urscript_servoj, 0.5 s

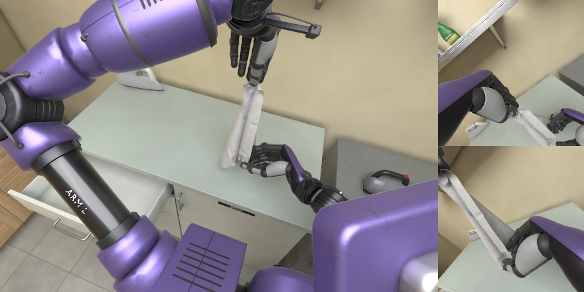R joints 49 -2 -62 116 10 -71 110, 588 348 1056, 0 92 -40, 100 -2 -5, 33, tips 26 52 218, 37 111 219, 7 112 219, -22 113 213, -48 116 191. L joints -21 123 70 111 100 -84 52, 638 391 1394, 9 0 -100, -100 0 -9, 0, tips 25 -72 218, 38 -89 220, 7 -88 219, -22 -88 213, -48 -92 191. Torso joints 400. Camera 6 308 1807, 62 18 -77, 34 -94 6
servoj([0.8480, -0.0352, -1.0745, 2.0218, 0.1676, -1.2338, 1.9167]) # right
rq_move(204) # right
set_thumb([0.026, 0.052, 0.218]) # right
set_index([0.037, 0.111, 0.219]) # right
set_middle([0.007, 0.112, 0.219]) # right
set_ring([-0.022, 0.113, 0.213]) # right
set_little([-0.048, 0.116, 0.191]) # right
servoj([-0.3710, 2.1448, 1.2140, 1.9419, 1.7481, -1.4655, 0.9007]) # left
rq_move(255) # left
set_thumb([0.025, -0.072, 0.218]) # left
set_index([0.038, -0.089, 0.220]) # left
set_middle([0.007, -0.088, 0.219]) # left
set_ring([-0.022, -0.088, 0.213]) # left
set_little([-0.048, -0.092, 0.191]) # left
set_torso([0.400])

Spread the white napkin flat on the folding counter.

servoj([0.8479, -0.0358, -1.0749, 2.0219, 0.1665, -1.2345, 1.9171]) # right
rq_move(221) # right
set_thumb([0.026, 0.057, 0.218]) # right
set_index([0.037, 0.105, 0.219]) # right
set_middle([0.007, 0.105, 0.219]) # right
set_ring([-0.022, 0.106, 0.213]) # right
set_little([-0.048, 0.108, 0.191]) # right
set_thumb([0.029, -0.100, 0.208]) # left
set_index([0.035, -0.073, 0.214]) # left
set_middle([0.008, -0.080, 0.215]) # left
set_ring([-0.022, -0.089, 0.213]) # left
set_little([-0.048, -0.093, 0.191]) # left
